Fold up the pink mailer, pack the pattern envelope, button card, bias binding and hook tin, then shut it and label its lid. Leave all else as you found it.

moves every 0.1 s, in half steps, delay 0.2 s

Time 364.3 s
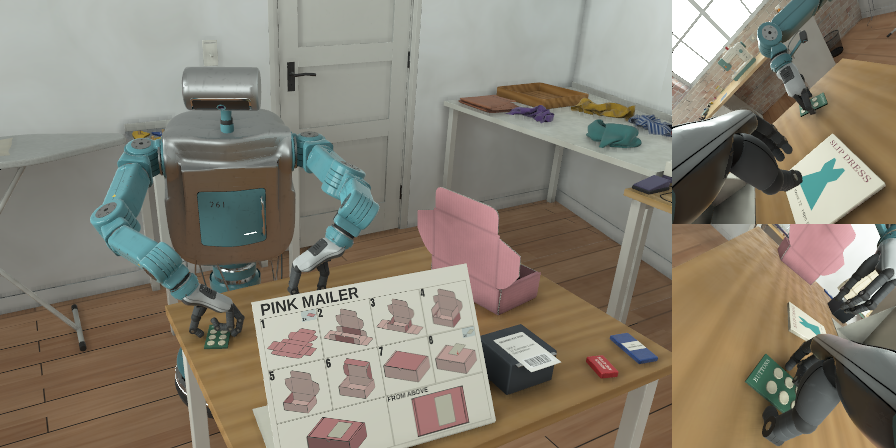C524 R432695540500600500600500506040t515509615i515584616m506543574e363649590 L484668540497600499588503547026t515474625i521433625m504433625e503629618

R500512500t501505495i501496495e498498500
R500508500t501505498i501496498
R500506500t500502500i500497500
Rt500503500i500496500m500500498
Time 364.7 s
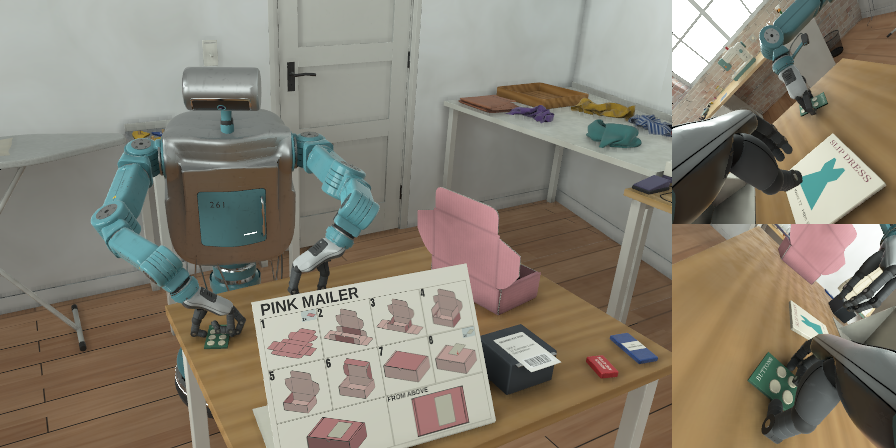C524 R432697540500600500600500506031t516516607i516579608m506543574e363649590 L485668540497600499588503547026t515474625i521433625m504433625e503629618

Rm500500497
Ri500497500
R498504500m500500498 L500504500
R500494500 L500526500
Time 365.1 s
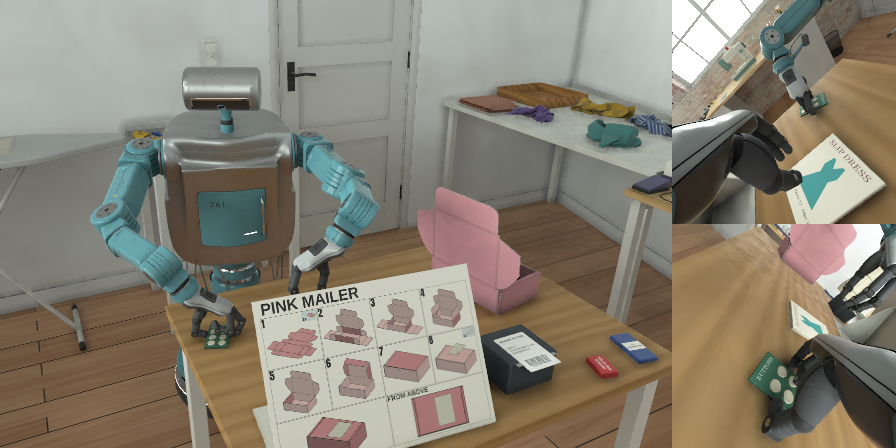C524 R432697540501600500600499506029t516516607i516578608m506544572e363649590 L485668540497600499588503547026t515474625i521433625m504433625e503629618

R500480502 L502548498
R502458502t501504499i501496498 L502558498
R500440500t501505499i501495498m500500499 L498552500
R500426498 L500532500
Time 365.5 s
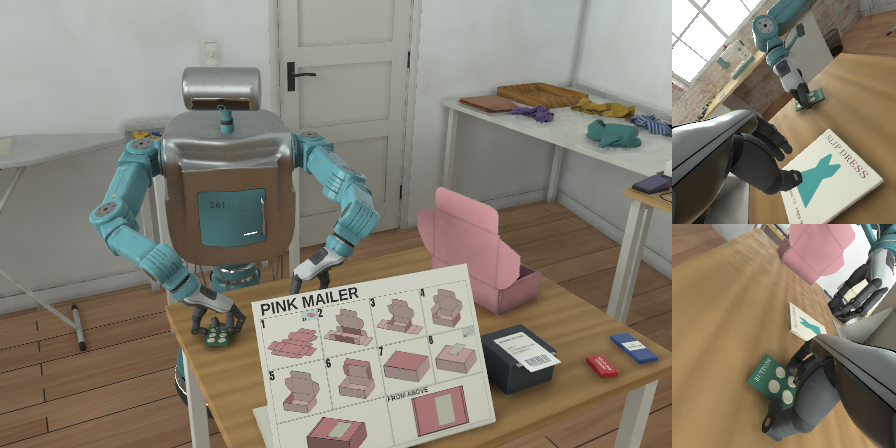C524 R432694541500600500600500506029t516517607i516578608m506544571e363648590 L485674539497600499588503547026t515474625i521433625m504433625e504632618

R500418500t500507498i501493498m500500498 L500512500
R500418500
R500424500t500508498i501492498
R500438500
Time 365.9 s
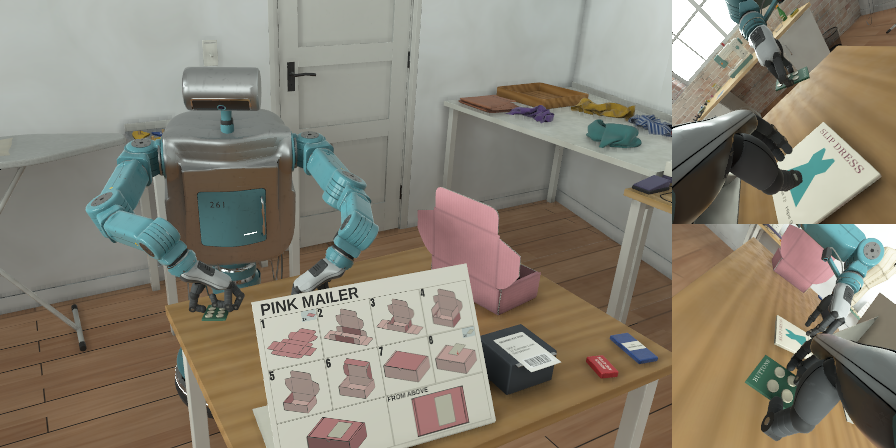C524 R432678540500600500600500506028t517517607i516578608m506544569e362641589 L485680539497600499588503547026t515474625i521433625m504433625e504636618

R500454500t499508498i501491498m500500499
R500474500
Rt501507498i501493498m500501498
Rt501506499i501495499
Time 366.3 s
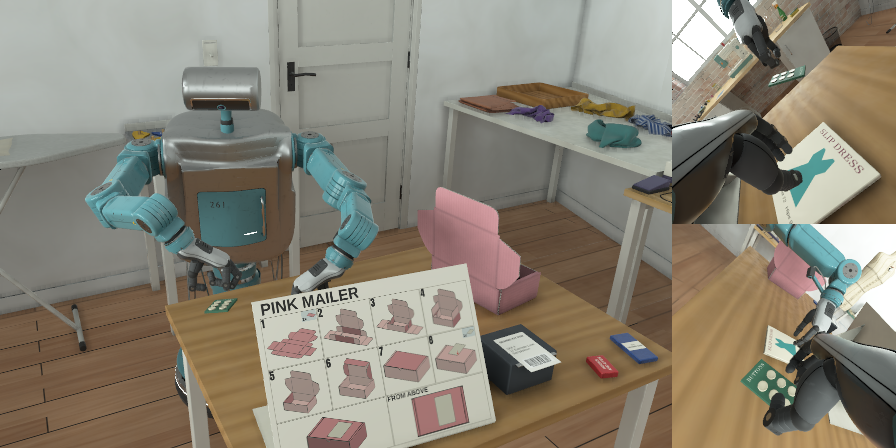C524 R432666541500600500600500506019t516523606i517571606m506544568e363635588 L485680539497600499588503547026t515474625i521433625m504433625e504636618

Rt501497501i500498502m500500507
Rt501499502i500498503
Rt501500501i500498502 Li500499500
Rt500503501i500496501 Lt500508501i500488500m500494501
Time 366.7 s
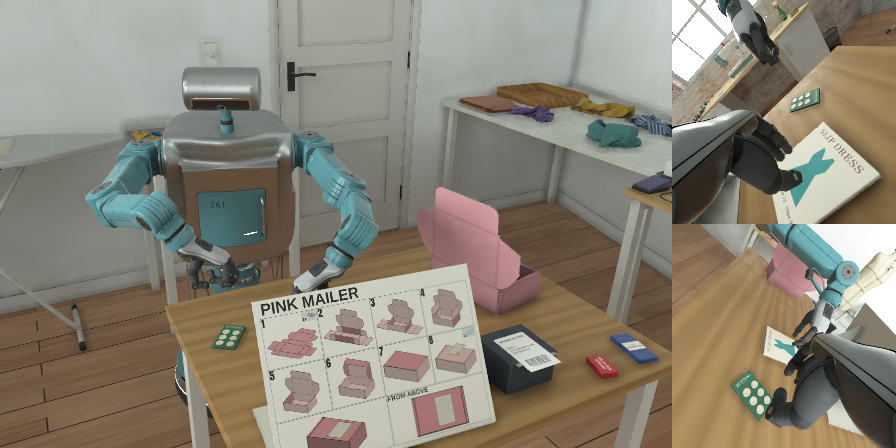C524 R432666541500600500600500506013t517527605i518566606m506544571e363634588 L485680539497600499588503547026t515474625i521433625m504433625e504636618

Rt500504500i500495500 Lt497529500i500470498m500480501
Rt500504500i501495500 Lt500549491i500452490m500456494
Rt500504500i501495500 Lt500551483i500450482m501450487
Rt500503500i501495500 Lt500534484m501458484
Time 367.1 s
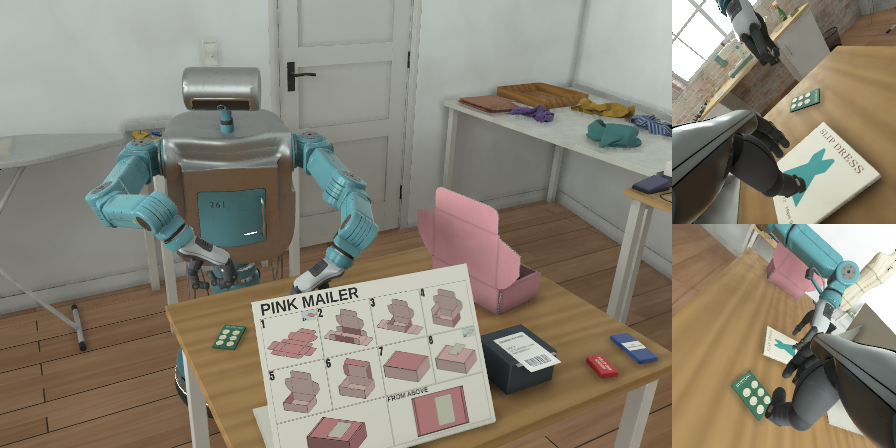C524 R432666541500600500600500506008t518529606i518562608m506544574e363634588 L485680539497600499588503547059t513491626i521413625m503421626e504636618

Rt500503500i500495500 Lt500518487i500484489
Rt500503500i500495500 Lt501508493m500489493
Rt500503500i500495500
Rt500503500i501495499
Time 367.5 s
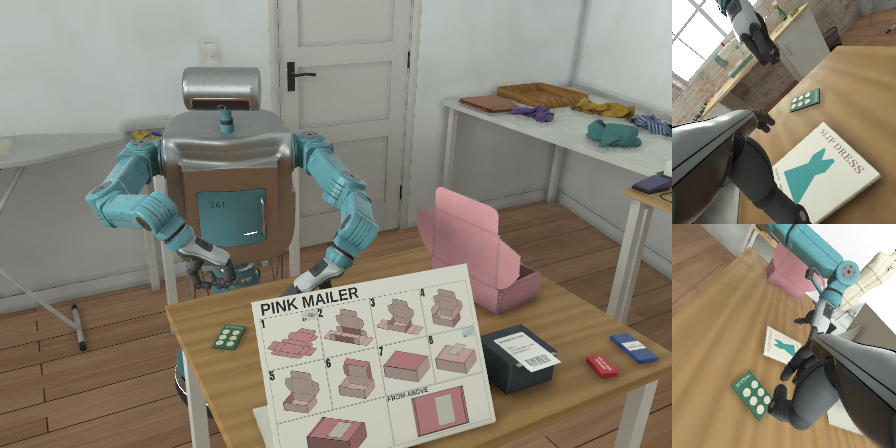C524 R432666541500600500600500506001t518534606i519556608m506544574e363634588 L485680539497600499588503547096t514534609i521371608m504372611e504636618

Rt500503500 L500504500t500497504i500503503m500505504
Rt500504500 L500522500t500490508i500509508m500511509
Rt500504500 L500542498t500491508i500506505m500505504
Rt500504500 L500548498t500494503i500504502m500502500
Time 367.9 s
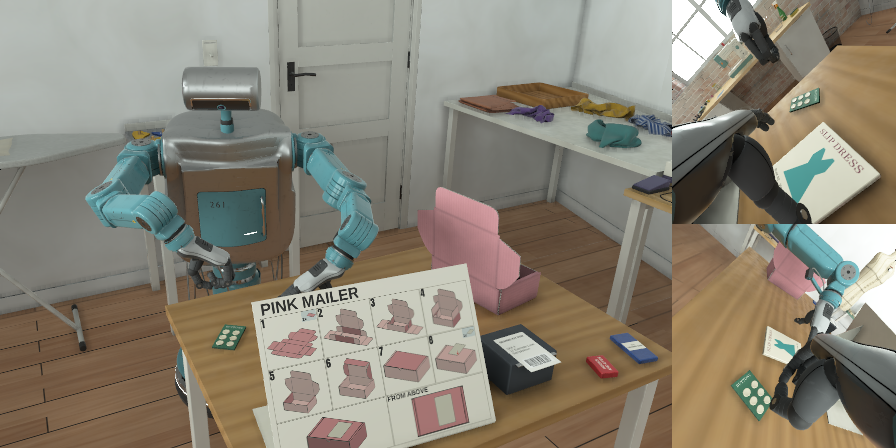C524 R432666541500600500600500506000t518537607i519551608m506544574e363634588 L485681539497600499588503547096t515534609i521372608m504372611e504636618

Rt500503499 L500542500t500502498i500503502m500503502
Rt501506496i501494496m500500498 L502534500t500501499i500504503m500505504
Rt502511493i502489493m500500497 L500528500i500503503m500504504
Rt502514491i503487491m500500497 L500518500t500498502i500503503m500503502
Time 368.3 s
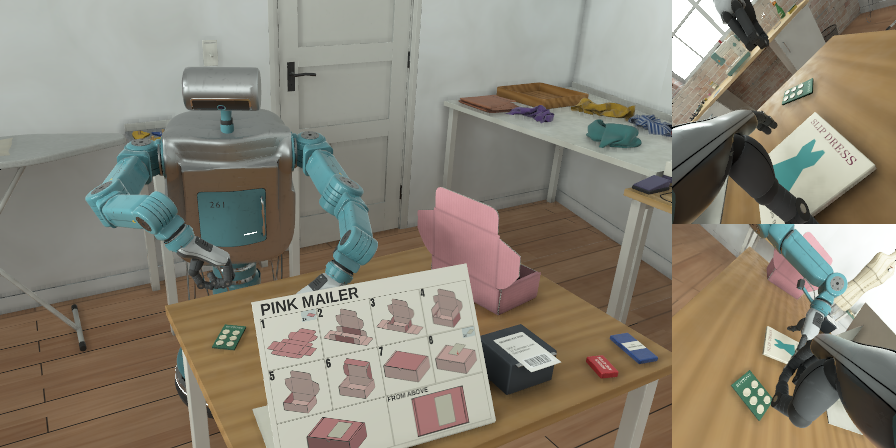C524 R432666541500600500600500506000t517540607i519552608m506544574e363634588 L485690539497600499588503547096t515528613i521378613m504378615e502640618

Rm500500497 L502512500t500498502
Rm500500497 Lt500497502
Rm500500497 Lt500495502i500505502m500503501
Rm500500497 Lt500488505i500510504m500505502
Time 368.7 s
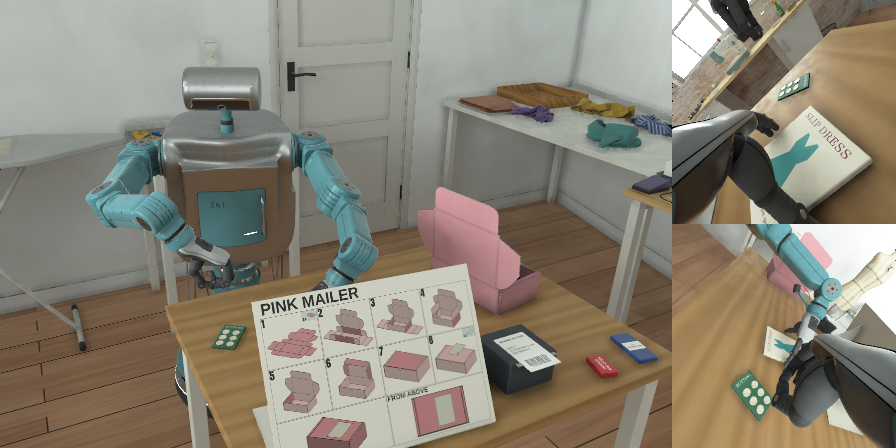C524 R432666541500600500600500506000t517541606i519550607m506544571e363634588 L485694539497600499588503547096t515526615i521382617m504382618e500641618

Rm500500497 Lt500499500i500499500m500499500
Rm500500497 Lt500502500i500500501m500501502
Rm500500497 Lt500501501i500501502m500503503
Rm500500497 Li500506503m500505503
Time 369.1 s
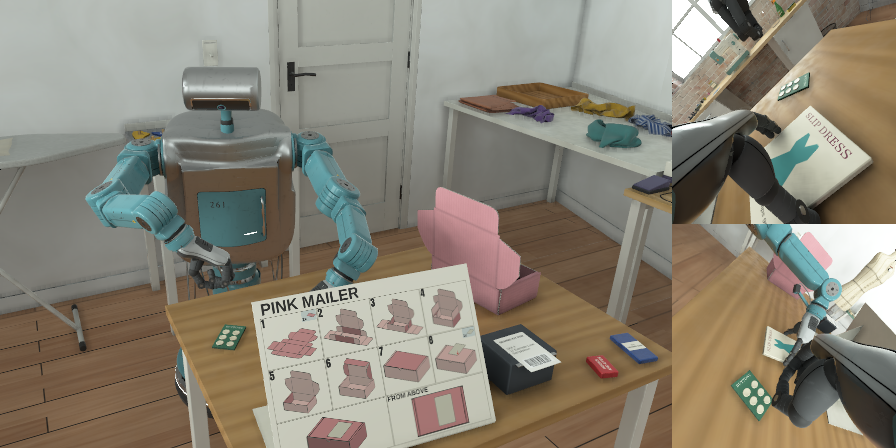C524 R432666541500600500600500506000t517541606i519550607m506544567e363634588 L485694539497600499588503547096t515520618i521386619m504384619e499641617

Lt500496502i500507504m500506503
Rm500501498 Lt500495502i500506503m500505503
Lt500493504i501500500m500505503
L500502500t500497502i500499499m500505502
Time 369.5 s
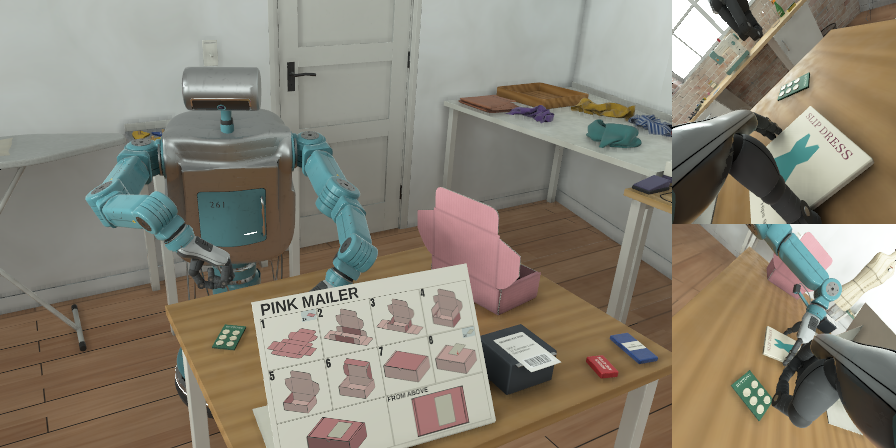C524 R432666541500600500600500506000t517541606i519550607m506544564e363634588 L485694539497600499588503547096t515519619i521390622m504389623e499641617

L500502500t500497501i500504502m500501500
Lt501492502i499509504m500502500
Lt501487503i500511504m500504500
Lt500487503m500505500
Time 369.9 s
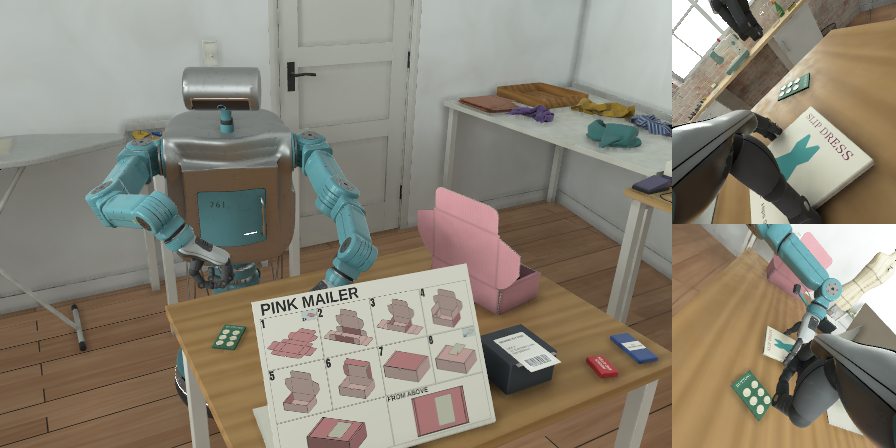C524 R432666541500600500600500506000t517541606i519550607m506545563e363634588 L485694539497600499588503547096t515518620i521390622m504391624e499641617

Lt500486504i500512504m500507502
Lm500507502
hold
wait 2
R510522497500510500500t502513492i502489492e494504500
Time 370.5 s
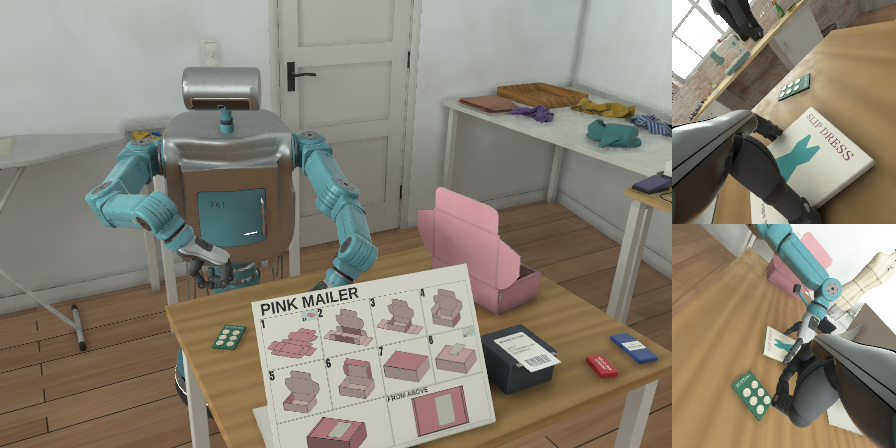C524 R432666541500600500600500506000t517541606i519550607m506545563e363634588 L484693539497600499588504547096t515517621i521392623m504392625e499641617

R518542497500518500500t500503500i500499500m500500502e494516498
R522554499500520500500t498483508i497519507m500499507
R524556498500520500500t497472510i496530509
R520546499500518500500t497472507
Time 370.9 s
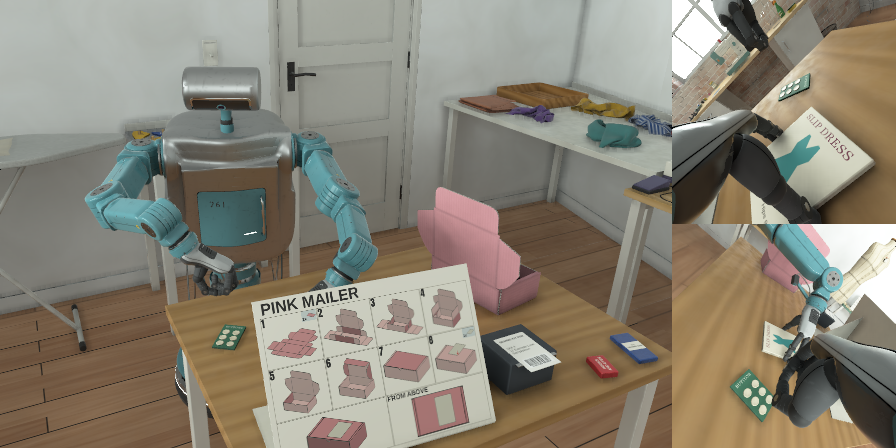C524 R435672540500600500600500498000t517540607i519551608m506545564e363635588 L484693539497600499588504547096t515517621i521392623m504392625e499641617

R516534499500514500500t498485502i498518503m500500506
R508520499t500492500i499508500
Rt500496500
R500500498t500497500
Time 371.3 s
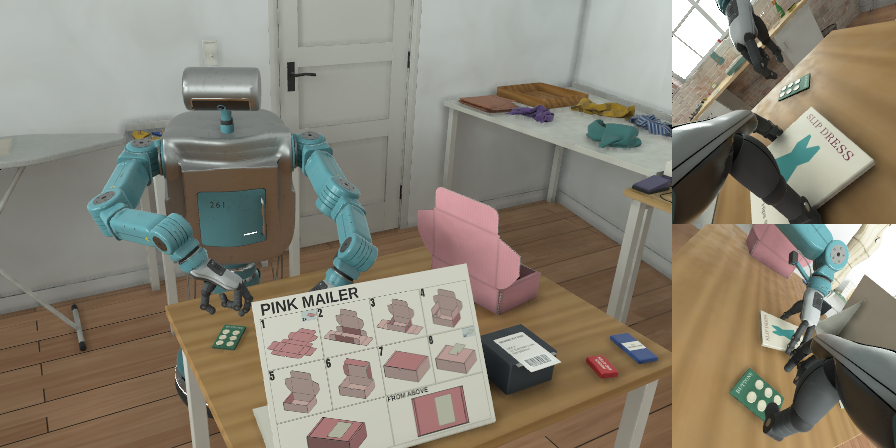C524 R439681540500600500599500486035t514513615i515581617m506544572e363641589 L485693539497600499588504547096t515517621i521392623m504392625e500641617

Rt500499500
Rt501500500
R500504500500502500500
R500522504
R501540508
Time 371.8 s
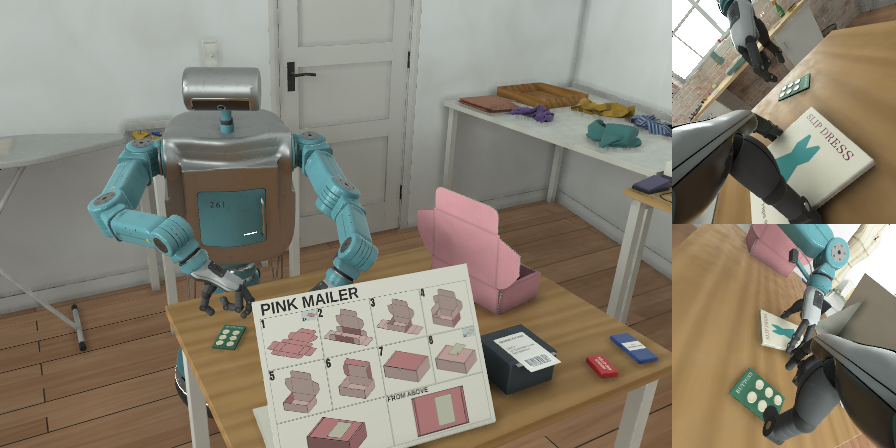C524 R439681540500600500599500486039t515510615i515584616m506544574e363641589 L485693539497600499588504547096t515517621i521392623m504392625e500641617

R502546506
R502544502
R500538500
R500530500
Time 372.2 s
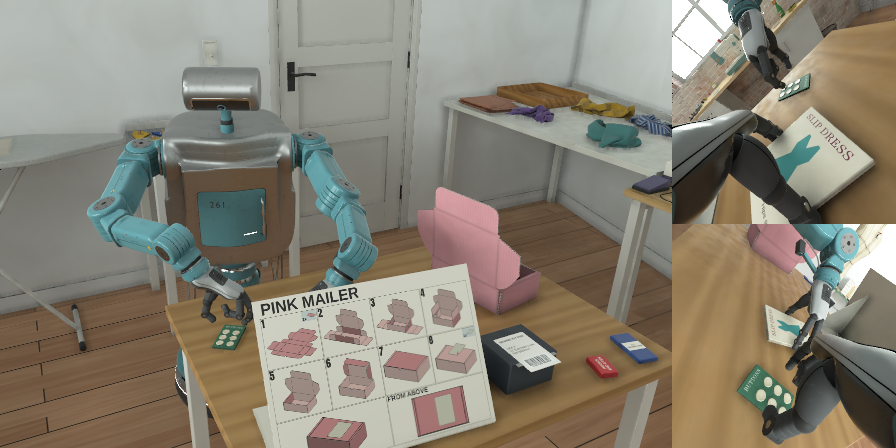C524 R439687541500600500599500485039t515510615i515584616m506544574e362645589 L485693539497600499588504547096t515517621i521392623m504392625e500641617

R500526500
R500522500
R500514500
hold
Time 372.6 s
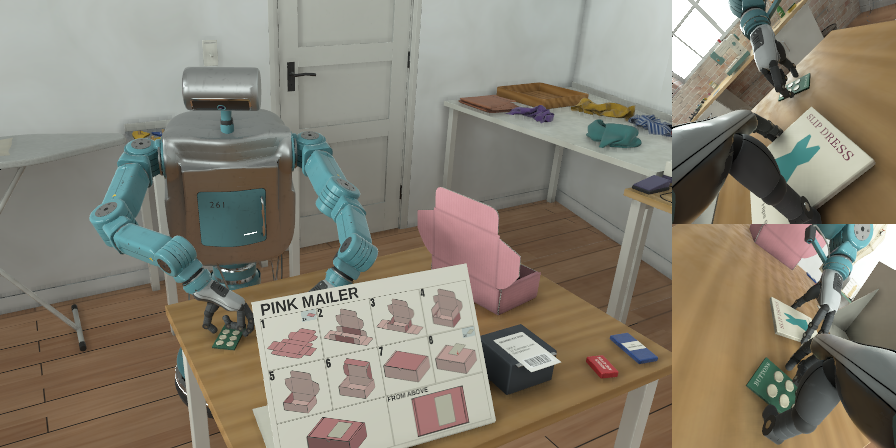C524 R439694541500600500599500485039t515510615i515584616m506544574e363649590 L485693539497600499588504547096t515517621i521392623m504392625e500641617

hold
R498514500t501505493i501495493
R500516500
R500516500t501505493i501496493
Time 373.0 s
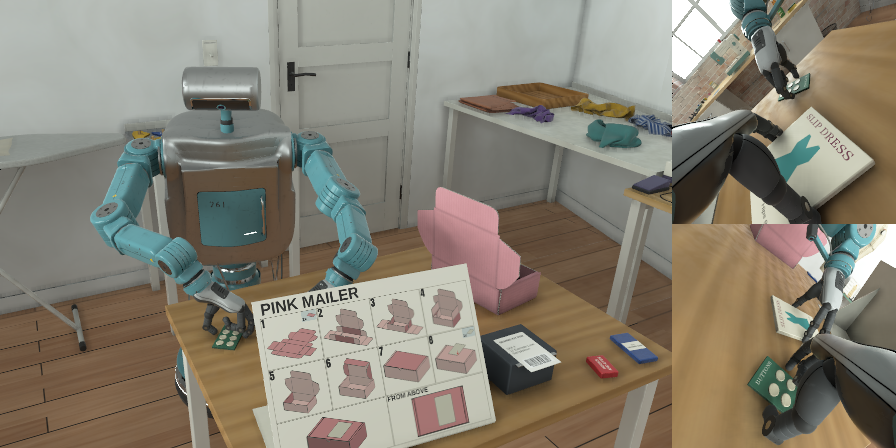C524 R439695541500600500599500485039t515510615i515584616m506544574e363649590 L484693539497600499588503547096t515517621i521392623m504392625e500641617

R500510500t500504497i500496497 Lt499486503i500510503
R500508498t500505499i500495499
R500506498t500503500i500497500
Rt500503500i500497500m500500498
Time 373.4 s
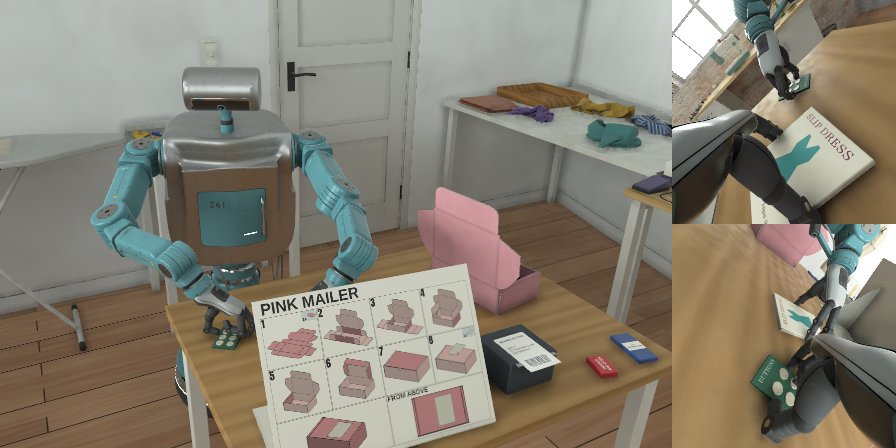C524 R439697541500600500599500485031t516515607i516579608m506544574e363650590 L485693539497600499588503547096t515517621i521392623m504392625e500641617

Rm500500497
R500504500
R500498500
R500490502
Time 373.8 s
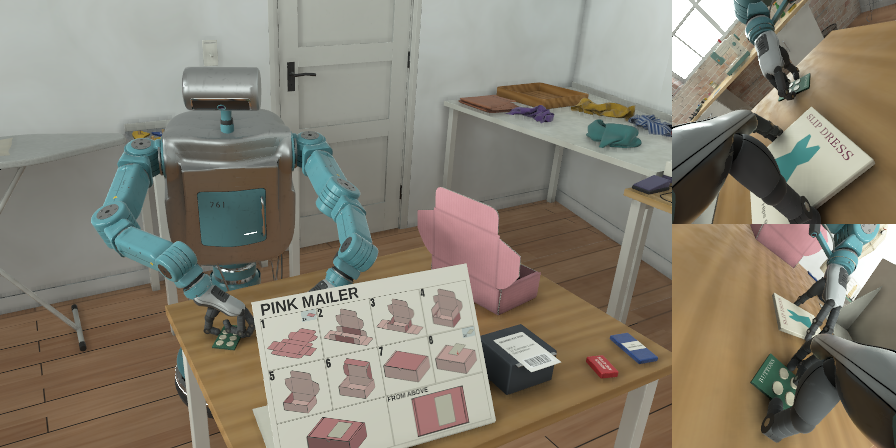C524 R439697541500600500599500485030t516516607i516578608m506544572e363650590 L485693539497600499588504547096t515516621i521392623m504391625e500641618

R500482502
R500478500t500505499i500496499m500500499
R502474498i501495498e498480496
R502472498t500506499m500500498
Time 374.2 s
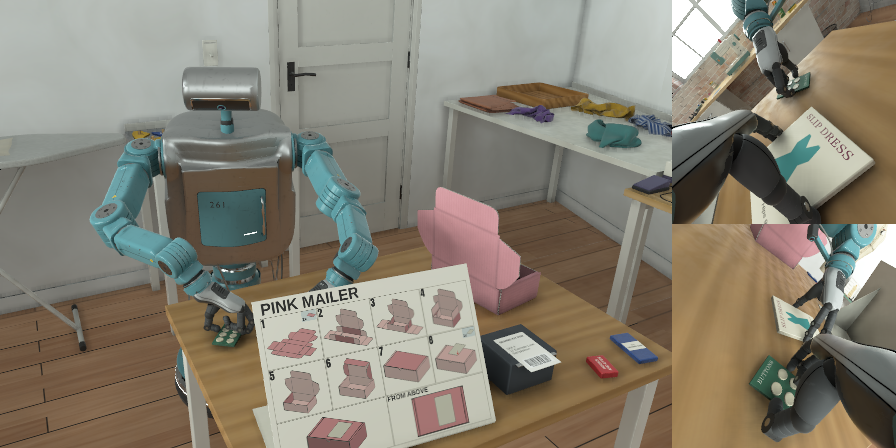C524 R439695541500600500599500485029t516516607i516577608m506544571e362649590 L485693539497600499588504547096t515516621i521392623m504391625e500641618

R500482498i501494498
R500494500t501508498i501492498m500500498
Rt501509498
hold
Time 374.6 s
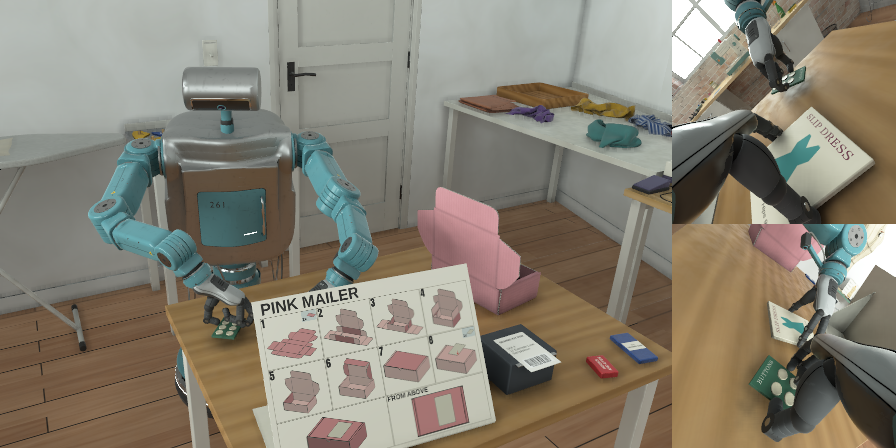C524 R439690541500600500599500485029t516516607i516577608m506544569e362646589 L485693539497600499588504547096t515516621i521392623m504391625e500641618

Rt500510497i501490497m500500499
R498500504 L498504504 B502500500
R497502508 L497504508 B504500500
R495502510t500511497i502488496m500500498 L495504510e539514519 B506501500
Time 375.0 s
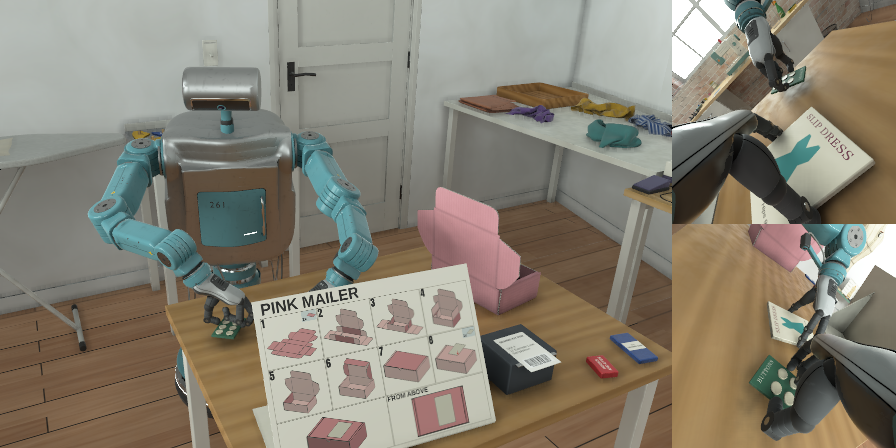C524 R439690541500600500599500485029t517517607i516578608m506544568e362646589 L485693539497600499588504547096t515516621i521392623m504391625e500641618

R493502512 L493504512e537510518 B507502500
R495500510t499512497i502487496 L495504512e527508514 B506502500
R496502506 B504501500
R498500502t499513496i502485495m500500499 L500504504
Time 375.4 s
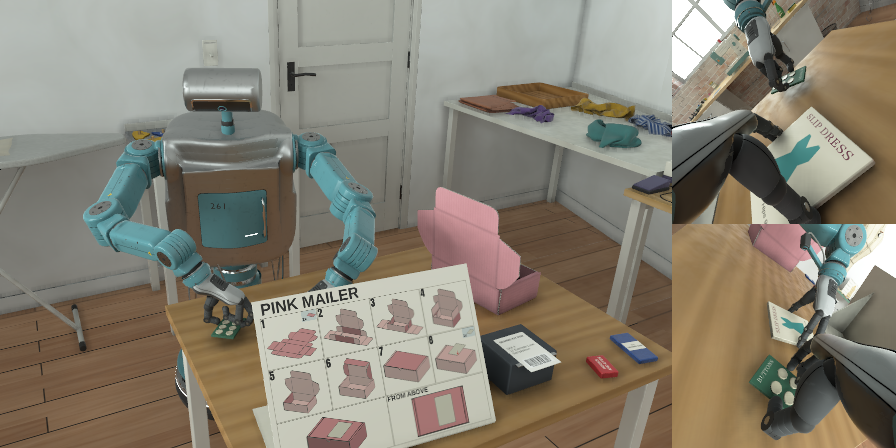C524 R439690541500600500599500485029t517517608i516578608m506544566e360647587 L484693539497600498588504547096t515516621i521392623m504391625e508644619

hold
Rt500514495m500501498
R500500500t501515495i503484494 L500504500
hold
hold
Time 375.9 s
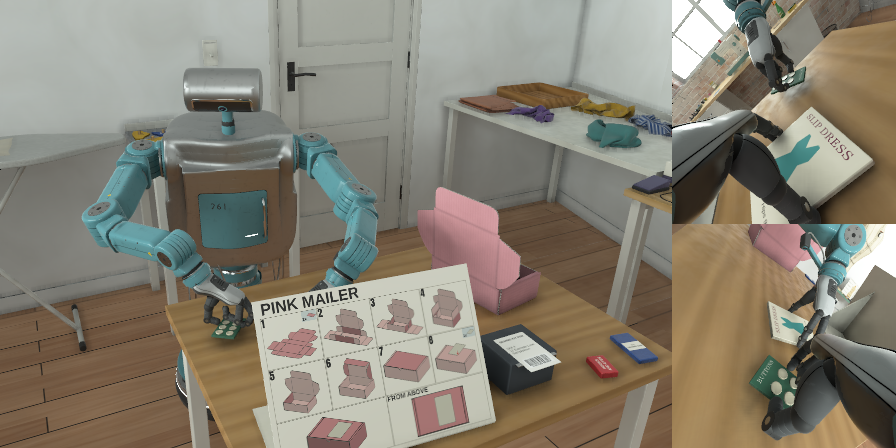C524 R439690541500600500599500485029t516517608i516578608m506544565e359647586 L484693539497600498588504547096t515516621i521392623m504391625e511645619

L500500500500500500500t499492502i500507502m500505500
Lt500498500i500501500m500501500
Lt500501500i500499500m500499500
Lt500501499i500498499m500498499
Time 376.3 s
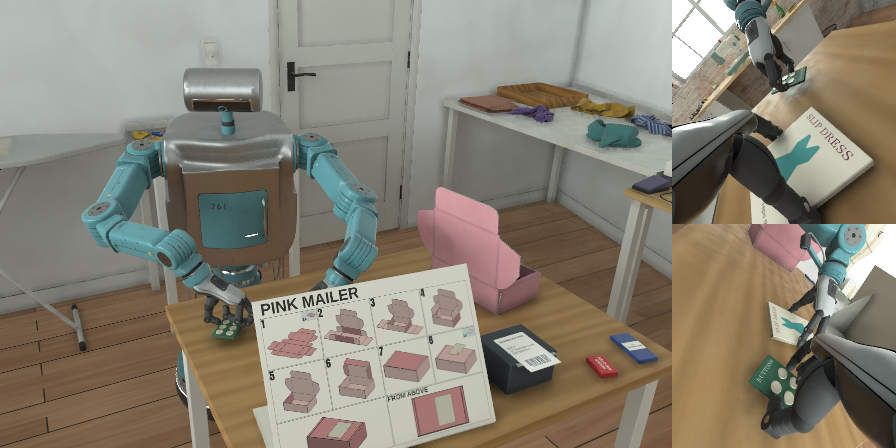C524 R439690541500600500599500485029t517518608i517578608m506545564e359647586 L484693539496600498588504547096t515516621i521392623m504391625e511645619

Lt500501499i500496498m500498499
Lt500502498i500495497m500497498
Lt500505497i500496497m500493496
Lt498505497i500490493m500495496
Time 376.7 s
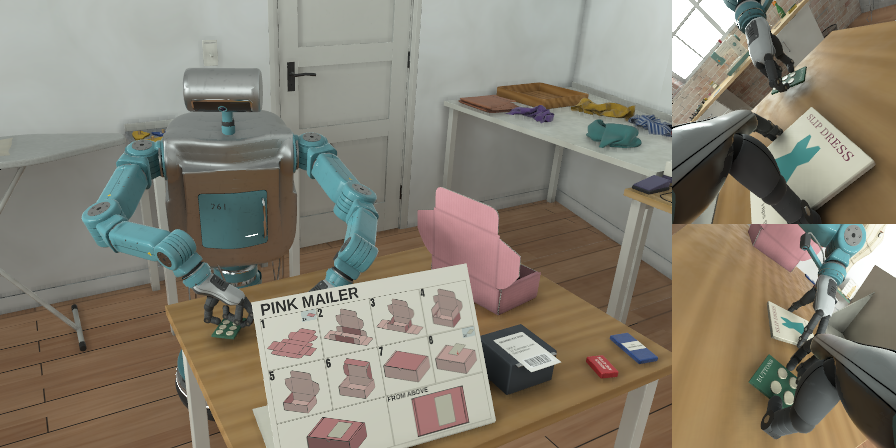C524 R439690541500600500599500485029t517518608i517578608m506545564e359647586 L484693539496600499588504547096t515519619i521391623m504389624e511645619

Lt500501499i500490493
Rt499515495i502483494m500500499 Li500492494
L500496500t502499501i500500499
L500484500t501499500i500503502
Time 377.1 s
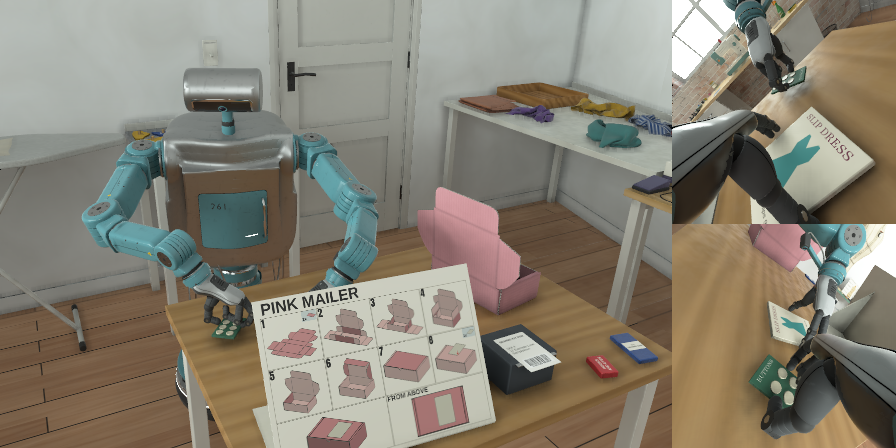C524 R439690541500600500599500485029t517518608i517578608m506545564e359647586 L484693539497600499588504547096t514523617i521382617m504384620e511645619

L502468500
L502448500
R506498502500504500500 L510434499500496500500t501500500
R528492504500518500500 L532430498500490500500t500500501
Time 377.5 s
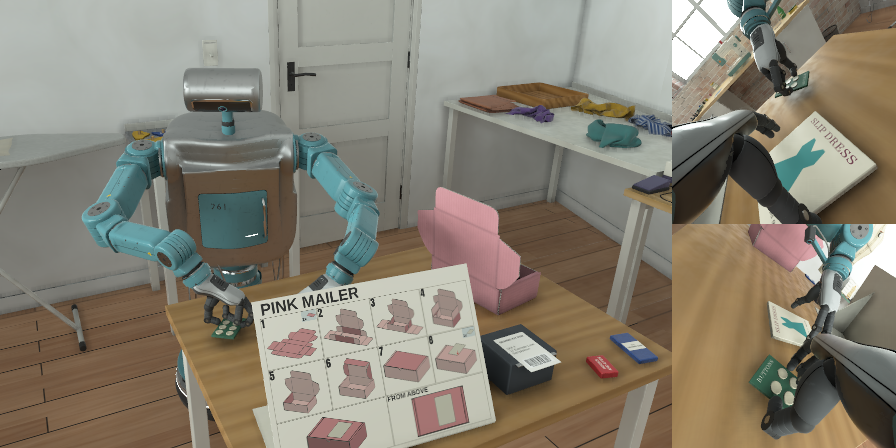C524 R439690541500600500599500485029t517518608i516578608m506545563e359647586 L485689539497600499588504547096t516522617i521384618m504384620e511643619

R549486507500530500500 L556436498500482500500t501501500
R557484508500534500500 L578456499500474500500t499500500
R557484508500536500500 L588472496500470500500
R555486508500536500500 L592482496500470500500
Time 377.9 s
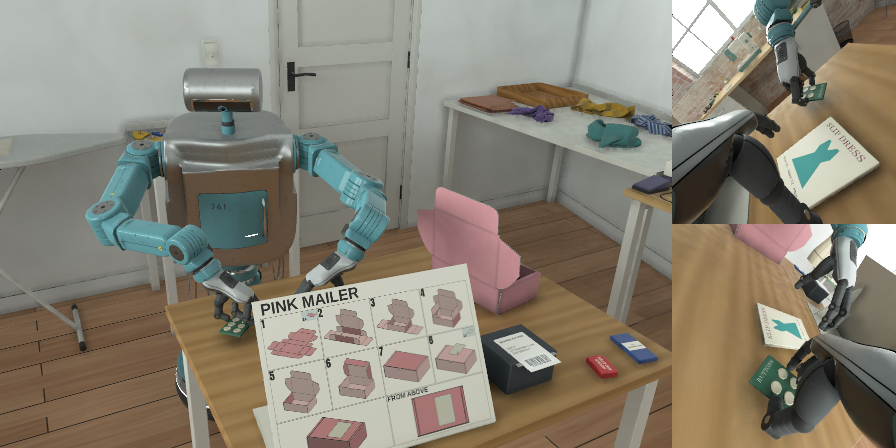C524 R446688542500600500596500470029t517518608i516578608m506545563e362646586 L493675539497600498583504555096t516522618i521384618m504384620e515637620

R555486508498536498500 L590482496500472500500
R555490510498536500500 L580484497500474500500
R557494508500536500500 L560488498500480500500
R557498508500536500500e559484510 L534494498500488500500
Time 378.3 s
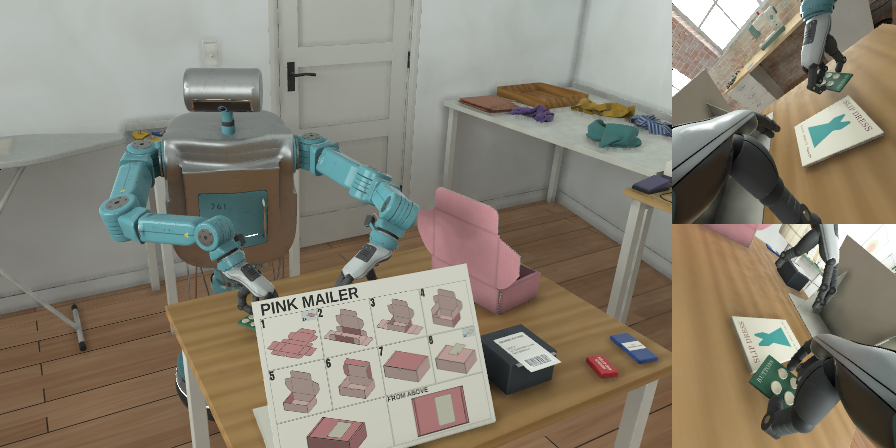C524 R458685544500600500584500446029t517518608i516578608m506545563e370643586 L512670538497600498570504572096t515521618i521384618m504384620e521633623

R555502508500536500500e561482514
R555504508500536500500e567478518
R555504508500536500500e572478525
R555504508500536500500e578484533
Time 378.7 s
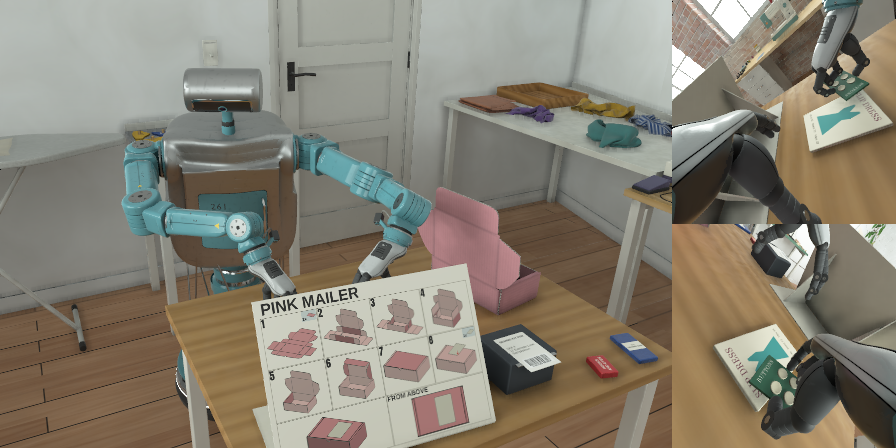C524 R470685545500600500567501426029t517518608i516578608m506545563e383640588 L518669537497600497564504577096t515521618i521384618m504384620e521632623

R549508507498530500500
R528524504498518500500
R508538501t498515495
R498536500
